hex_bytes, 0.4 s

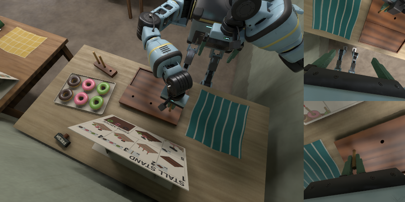R 99 616 260, 0 100 0, -87 0 49, 11. L 265 435 413, 0 100 0, -94 0 34, 110. Base. Camera 1509, 0 91 42, 100 0 0

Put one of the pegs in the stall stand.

7FA7FB831800800800FFF800800800800800800000800800800
